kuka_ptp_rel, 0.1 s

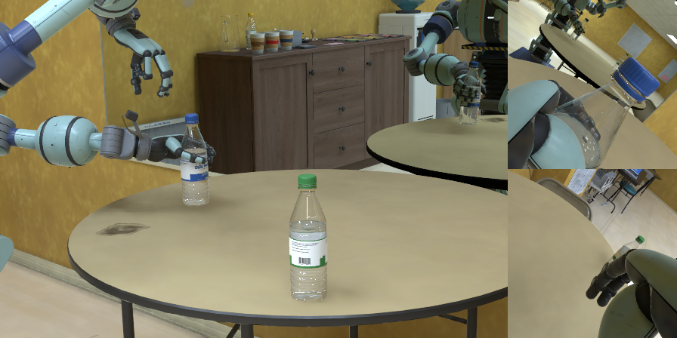R joints 136 35 -122 108 101 -109 142, 484 -255 1059, -1 -2 -100, 9 -100 1, 59, tips 15 10 125, 24 84 125, 6 84 125, -10 40 66. L joints 60 -1 -77 71 -9 -37 147, 652 -242 880, 28 -91 -31, -96 -29 -2, 27, tips 13 -24 123, 21 -67 124, 5 -64 121, -12 -73 120. Torso joints 315. Camera -678 -1660 1294, 71 67 -22, 68 -73 -3

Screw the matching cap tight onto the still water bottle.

R: GRIP(59.8)
L: PTP_REL {A1 1.07, A2 -2.22, A3 0.53, A4 -6.17, A5 0.00, A6 3.35, A7 1.05}
L: GRIP(12.4)
